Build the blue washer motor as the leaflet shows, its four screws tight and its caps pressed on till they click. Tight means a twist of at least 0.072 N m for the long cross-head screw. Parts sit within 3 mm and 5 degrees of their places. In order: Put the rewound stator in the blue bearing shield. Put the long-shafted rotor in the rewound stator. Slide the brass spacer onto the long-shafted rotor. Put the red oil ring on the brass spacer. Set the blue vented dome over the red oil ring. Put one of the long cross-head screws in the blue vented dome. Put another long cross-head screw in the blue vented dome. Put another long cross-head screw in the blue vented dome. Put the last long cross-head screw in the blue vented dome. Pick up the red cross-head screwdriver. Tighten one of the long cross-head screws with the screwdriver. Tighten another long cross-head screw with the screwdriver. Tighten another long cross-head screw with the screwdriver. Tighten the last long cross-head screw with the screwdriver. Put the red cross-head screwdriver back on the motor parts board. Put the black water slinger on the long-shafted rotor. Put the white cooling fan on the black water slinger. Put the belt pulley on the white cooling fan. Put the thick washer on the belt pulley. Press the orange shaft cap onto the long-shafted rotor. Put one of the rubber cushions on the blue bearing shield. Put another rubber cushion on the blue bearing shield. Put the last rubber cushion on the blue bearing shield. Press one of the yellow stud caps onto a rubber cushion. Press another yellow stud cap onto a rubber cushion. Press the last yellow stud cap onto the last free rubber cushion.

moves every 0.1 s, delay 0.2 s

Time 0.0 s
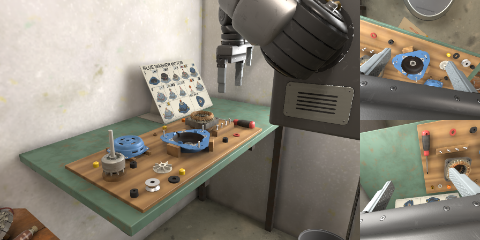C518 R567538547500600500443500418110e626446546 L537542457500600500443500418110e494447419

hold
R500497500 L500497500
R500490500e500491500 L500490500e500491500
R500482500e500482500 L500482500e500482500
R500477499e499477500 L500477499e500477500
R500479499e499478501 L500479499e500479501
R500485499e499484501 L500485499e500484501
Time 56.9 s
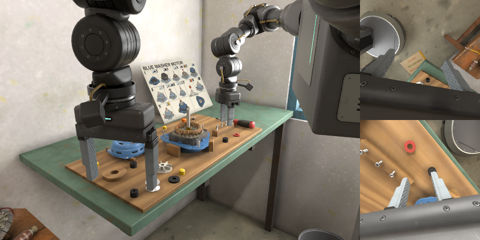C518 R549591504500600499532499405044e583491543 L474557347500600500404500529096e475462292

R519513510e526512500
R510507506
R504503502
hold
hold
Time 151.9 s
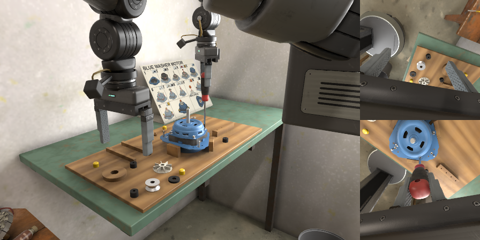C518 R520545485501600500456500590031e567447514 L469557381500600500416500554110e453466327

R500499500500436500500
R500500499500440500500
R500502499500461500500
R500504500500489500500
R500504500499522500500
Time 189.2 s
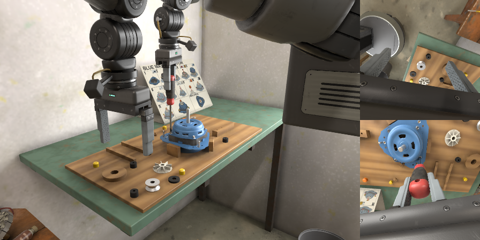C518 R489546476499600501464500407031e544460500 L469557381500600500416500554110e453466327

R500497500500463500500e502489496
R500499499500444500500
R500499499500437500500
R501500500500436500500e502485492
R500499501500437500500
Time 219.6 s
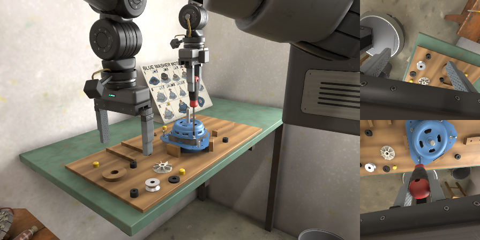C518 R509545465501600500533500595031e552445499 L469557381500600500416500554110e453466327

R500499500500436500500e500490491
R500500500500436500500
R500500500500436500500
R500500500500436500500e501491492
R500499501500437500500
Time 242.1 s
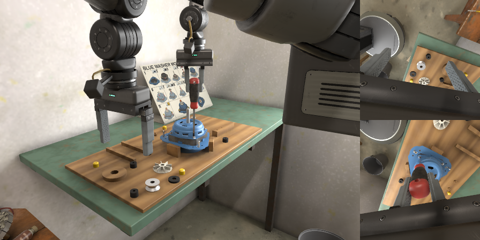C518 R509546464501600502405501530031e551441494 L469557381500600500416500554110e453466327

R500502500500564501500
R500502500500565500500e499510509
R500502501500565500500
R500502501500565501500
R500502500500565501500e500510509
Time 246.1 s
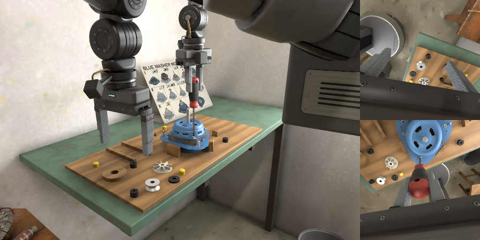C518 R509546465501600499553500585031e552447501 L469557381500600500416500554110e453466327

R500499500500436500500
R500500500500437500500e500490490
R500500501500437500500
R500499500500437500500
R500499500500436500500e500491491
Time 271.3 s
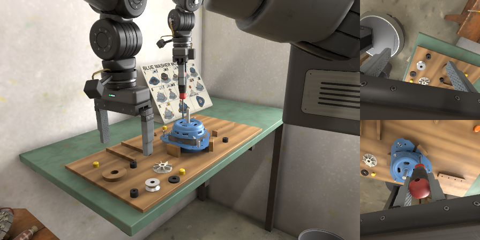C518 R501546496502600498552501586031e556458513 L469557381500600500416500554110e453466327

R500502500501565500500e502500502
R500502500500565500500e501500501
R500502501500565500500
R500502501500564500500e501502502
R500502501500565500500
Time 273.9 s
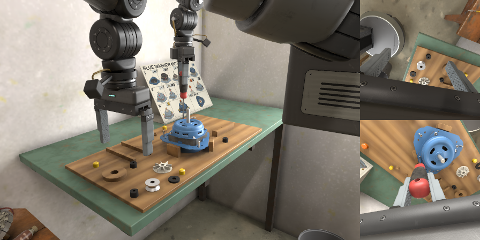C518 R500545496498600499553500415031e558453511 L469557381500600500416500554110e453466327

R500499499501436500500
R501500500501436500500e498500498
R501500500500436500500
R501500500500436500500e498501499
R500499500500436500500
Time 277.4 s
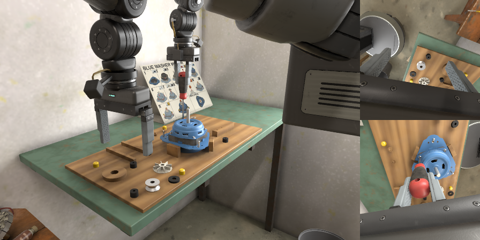C518 R500546496498600499564500423031e558459514 L469557381500600500416500554110e453466327

R500502501500565500500e498499498
R500502501499564500500
R500502500499560500500e498506501
R500502500499540500500
hold
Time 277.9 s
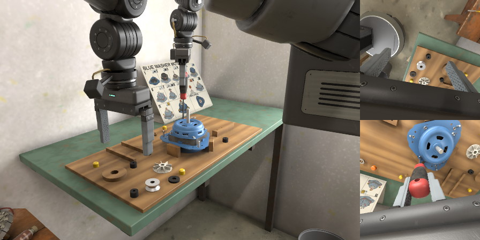C518 R500546496498600501469501405031e557460514 L469557381500600500416500554110e453466327

hold
hold
R500499500
R500497500500496500500
R500496500500476500500e502492498
R500498499500453500500e502489496
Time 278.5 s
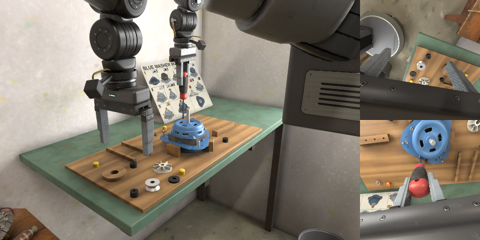C518 R500546496498600501449500414031e557459514 L469557381500600500416500554110e453466327

R501499499500439500500
R501500500500436500500
R500500500500437500500e501489495
R500500500500436500500
R500499500501436500500
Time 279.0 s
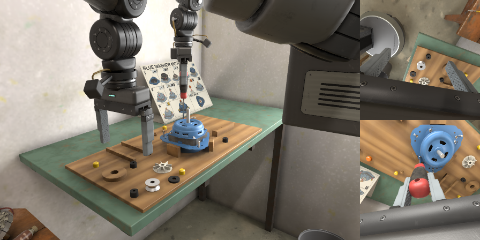C518 R501545496498600500532500405031e558455512 L469557381500600500416500554110e453466327

R500499500501436500500
R500499500500436500500
R500500500500437500500e498499498
R501500500500437500500
R501500500500436500500e498503500
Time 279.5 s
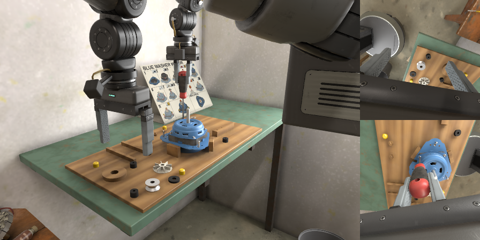C518 R500545496499600498599500488031e558451509 L469557381500600500416500554110e453466327

R501499500500436500500
R500499500500436500500e497502499
R500499500500436500500
R500500500500436500500e498502499
R500500500500436500500
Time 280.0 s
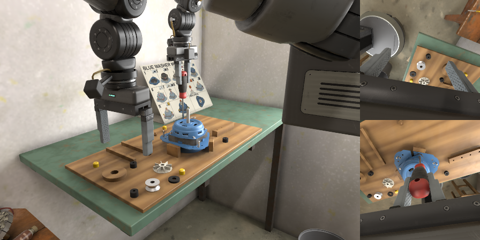C518 R501545496502600499545500589031e556451508 L469557381500600500416500554110e453466327

R500500500500436500500e499501500
R500499500500436500500e500500500
R500500500500436500500e500501501
R501500500500436500500e501499500
R501500500500441500500e501500501
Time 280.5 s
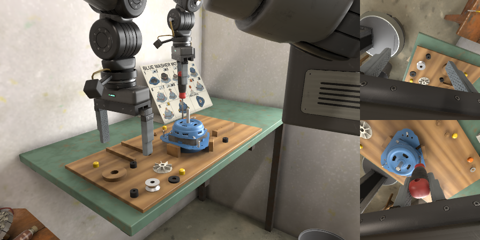C518 R500545496502600501439500579031e556451508 L469557381500600500416500554110e453466327

R501502500500461500500
R500504500500488500500
R500503500500522500500
R500502500500548500500
R500502500500561500500
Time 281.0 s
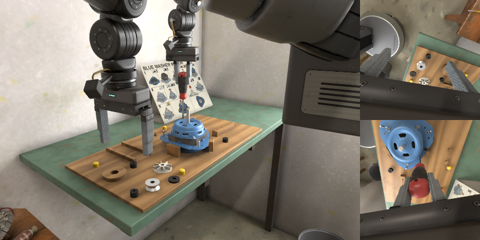C518 R501546496501600502411500545031e556452508 L469557381500600500416500554110e453466327

R500502501500565501500e501511507
R500502501500564501500
R500502500500565501500
R500502500500565500500e501507505
R499502501500565500500e502502503
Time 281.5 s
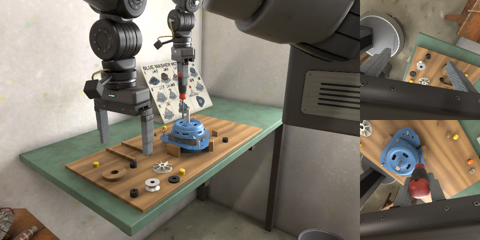C518 R501546496502600500487500599031e556458512 L469557381500600500416500554110e453467327

R500502501500565500500e502503503
R500502500500565500500e502501502
R500502500500565500500
R500502500500564500500e502500502
R500502501500565500500
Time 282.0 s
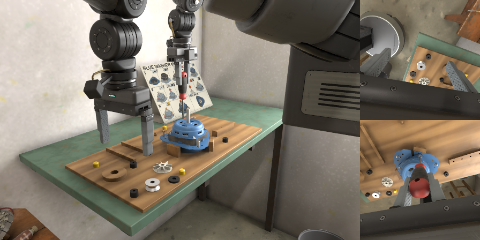C518 R501546496501600498584501555031e557459514 L469557381500600500416500554110e453466327

R500502501500565500500e501502502
R500502501500565499500e500500500
R500502501500565499500
R500502500500565500500e500500500
R501502500500565500500
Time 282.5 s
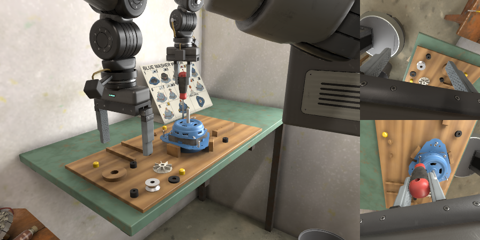C518 R500546496498600498586500449031e558459515 L469557381500600500416500554110e453466327

R500502500500565500500e499498498
R500502501499565500500e498499498
R500502500499565500500
R500502500500561500500e498501499
R500502500499539500500
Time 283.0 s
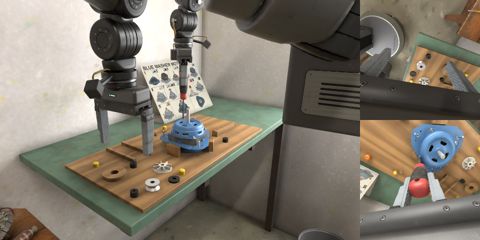C518 R500546496498600501479501402031e558459514 L469557381500600500416500554110e453466327

R500502500499516500500
hold
hold
R500499500
R500497500500497500500
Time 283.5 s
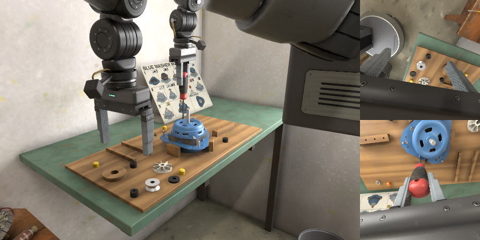C518 R500546496499600502447501415031e557459514 L469557381500600500416500554110e453466327

R500497500500476500500e502491497
R501498499500452500500
R501499499500439500500
R500499499500436500500e501489495
R500500500500436500500
R500499500500437500500
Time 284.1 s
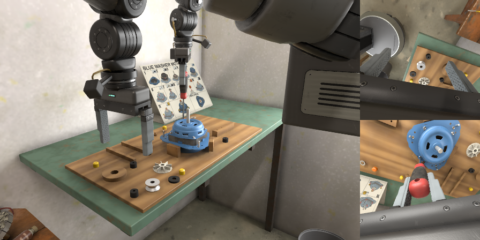C518 R501546496498600500511500401031e558455512 L469557381500600500416500554110e453466327

R501500500500437500500
R500499500500437500500
R500499500500437500500e499500499
R500499500500437500500
R501500500500436500500e498503500
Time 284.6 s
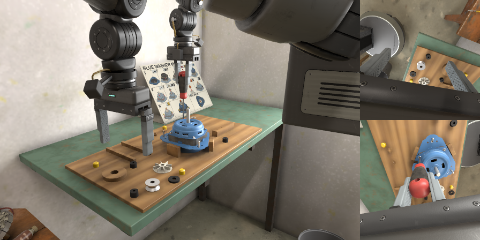C518 R500545496499600498594500466031e558451510 L469557381500600500416500554110e453466327

R501500500500436500500
R501500500500436500500e498502499
R500499500500436501500
R500500500500436501500e498500499
R500500501500437500500e498499498
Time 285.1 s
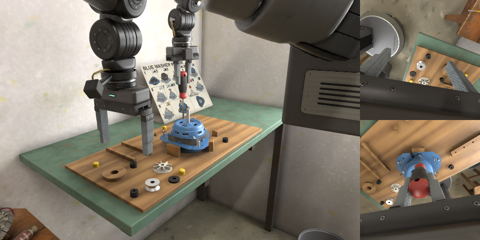C518 R501545496502600498563500578031e557451509 L469557381500600500416500554110e453466327

R500500500500437500500e498501499
R500499500500437500500
R500499500500436500500e500499499
R500499500500435500500e500502501
R500500500500436500500
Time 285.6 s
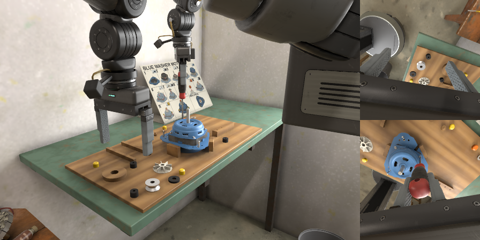C518 R501545496502600500458500591031e556451508 L469557381500600500416500554110e453466327

R501501500500440500500e501499500
R501502500500461500500e500504503
R500504500500488500500
R500503500500519500500
R500502500500543500500
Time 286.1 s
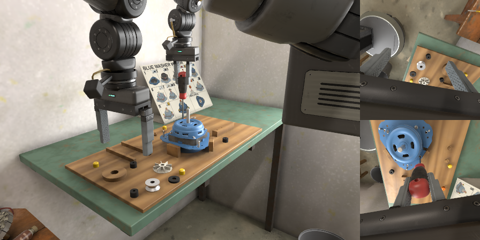C518 R501546496501600502406501535031e556452508 L469557381500600500416500554110e453466327

R500502500500556501500
R500502501500559501500e501510507
R500502501500559501500
R500502500500559501500
R500502500500559500500e501507504
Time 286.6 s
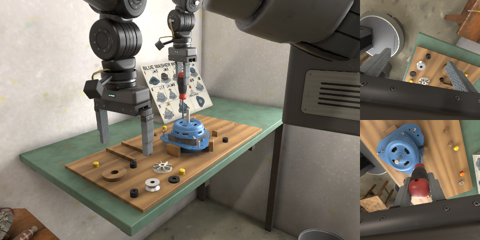C518 R501546496502600501458501591031e556457511 L469557381500600500416500554110e453466327

R499502501500559500500e502502502
R499502501500560500500e502502502
R500502500500559500500e502501502
R500502500501559500500
R500502501501559500500e503502504
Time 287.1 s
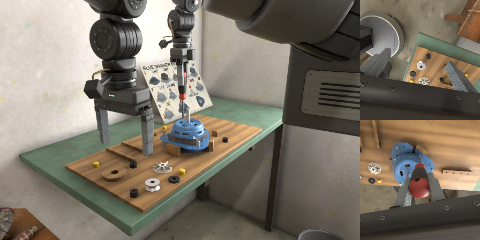C518 R501546496502600498555500583031e556458513 L469557381500600500416500554110e453467327

R500502501500559500500e503501503
R500502501500559500500
R500502500500559500500e502501502
R500502501500560500500
R501502501500560500500e500499500
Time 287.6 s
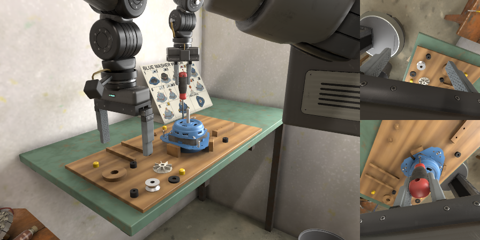C518 R500546496499600498599501487031e558459514 L469557381500600500416500554110e453466327

R500502501500560500500e500499500
R500502501500560500500
R500502500500556499500e500499499
R500502501500536500500
R501502500500516500500
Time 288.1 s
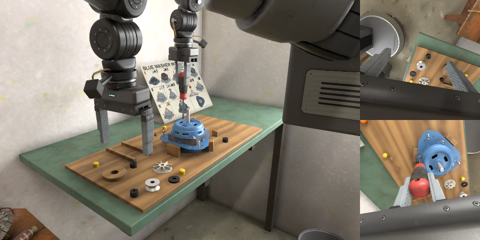C518 R500546496498600500542501409031e558459515 L469557381500600500416500554110e453466327

hold
hold
hold
R500500501499500499500
R500498500499497499500
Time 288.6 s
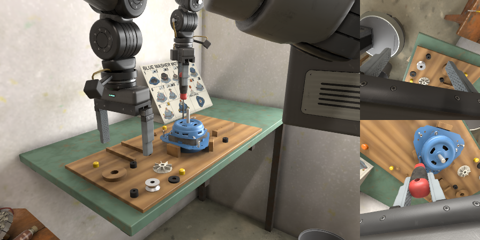C518 R500546496497600500531501405031e558459514 L469557381500600500416500554110e453466327

R501497500500493500500
R501497499500489500500e501493497
R501497499500488500500
R500496500500489500500
R500493500500493500500
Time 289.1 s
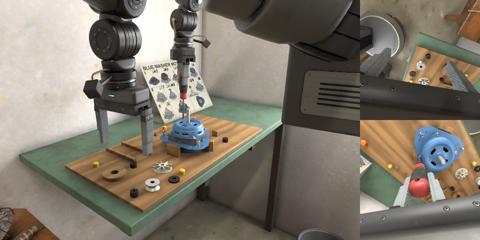C518 R501545496498600499543500410031e558457514 L469557381500600500416500554110e453467327

R500487501
R503477504500503500500
R507471510500508500500
R517478525500515500500
R526491539500520500500
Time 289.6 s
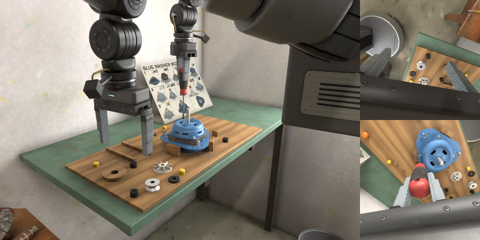C518 R502537498498600499544500410031e561452513 L469557381500600500416500554110e453466327

R530500548500524500500e533497520
R531501549500524500500e533494516
R530499548500524500500e532497515
R531499547501524500500e531503516
R530499546501524499500
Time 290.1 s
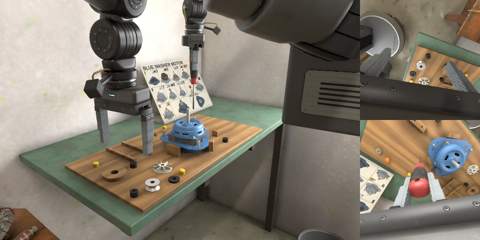C518 R514535518497600500511500401031e578451523 L469557382500600500416500554110e453467327

R530500547500524500500
R530500548500524500500
R531500548500524500500
R531499547500524500500e519505508
R530501545501523500500e516505507
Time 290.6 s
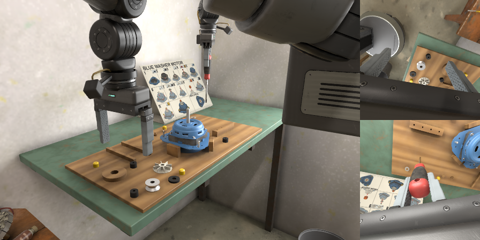C518 R529535542498600501469500405031e591455530 L469557381500600500416500554110e453466327

R524511537501520500500e511510507
R516524526501516499500
R508537513500511499500
R502545505500507500500
R500547500500505501500
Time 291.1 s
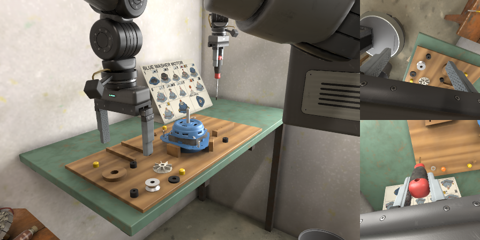C518 R541544561499600501437501422031e596461533 L469557381500600500416500554110e453466327

R500542499501504501500
R500529499
R500517500500501500500
R500508499
R501504498
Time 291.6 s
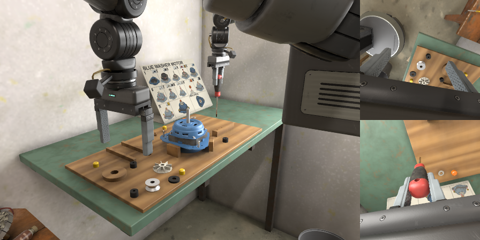C518 R541561561498600502433501426031e596472536 L469557381500600500416500554110e453466327

R504502495
R509502491
R516504485
R522506481
R528510476497500498500
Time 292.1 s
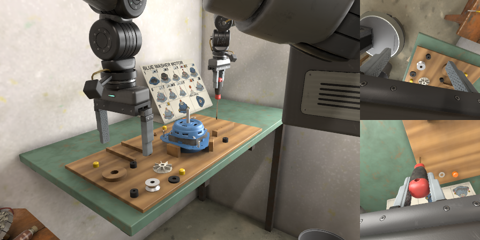C518 R544563558497600504432501426031e601472537 L469557381500600500416500554110e453466327

R532514473
R532519473e527509503
R532524472e524510502
R531530473e518515502
R528535475e514520502
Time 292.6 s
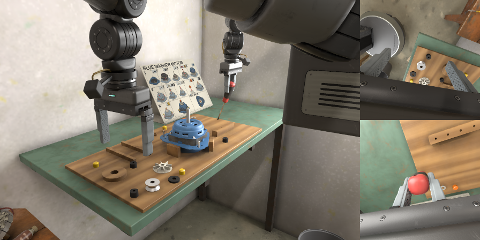C518 R556567547495600505432500427032e616476539 L469557381500600500416500554110e453466327

R525538478e514527502
R522540481497500498500e512527502
R519540485e506525501
R515540487497500498500e502526501
R512538489
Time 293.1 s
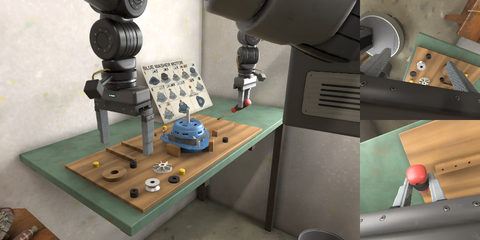C518 R569585535497600502432500427031e624487540 L469557381500600500416500554110e453466327

R508532492498500498500
R506521495
hold
hold
hold
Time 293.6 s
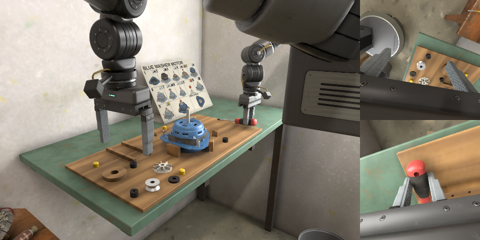C518 R573598531498600501432500427032e624495540 L469557381500600500416500554110e453466327

R501501499
R501505499
R502512498
R502514498
hold
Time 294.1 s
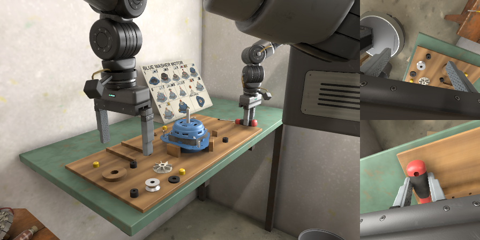C518 R573599531498600501432500427032e624496540 L469557381500600500416500554110e453466327

R502507499
hold
hold
hold
R502507499499499499517
